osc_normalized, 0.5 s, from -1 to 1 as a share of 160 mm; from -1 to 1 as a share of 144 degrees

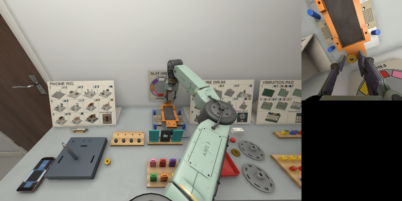R 847 -137 122, 0 1 -100, 35 94 1, 37. Base. Head 0 36. Camera 243 0 558, 81 0 -59, 0 -100 0

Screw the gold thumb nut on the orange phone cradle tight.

[0.000, 0.002, 0.001, -0.003, -0.001, 0.130, 0.72, 0.000, 0.000, 0.000, 0.000, 0.000]
